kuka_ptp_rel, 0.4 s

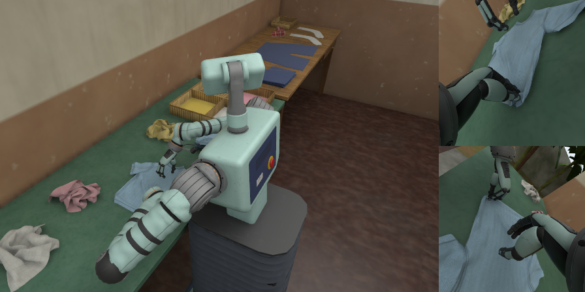R joints 39 42 -47 123 74 -81 27, 377 -50 83, 1 0 -100, 40 92 0, 32, tips 13 17 104, 17 62 105, 4 61 105. L joints 32 55 -65 134 36 -76 76, 328 116 19, 0 -1 -100, -84 54 0, 0, tips 12 -35 106, 19 -43 106, 3 -41 106. Torso joints 252. Base. Camera -297 767 1016, 37 -71 -60, -88 -47 2

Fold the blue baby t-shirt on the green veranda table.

R: PTP_REL {A1 -8.54, A2 8.03, A3 0.51, A4 11.30, A5 -1.80, A6 2.83, A7 -1.96}
R: GRIP(31.8)
L: PTP_REL {A1 0.02, A2 0.00, A3 0.00, A4 -0.05, A5 0.03, A6 0.05, A7 -0.03}
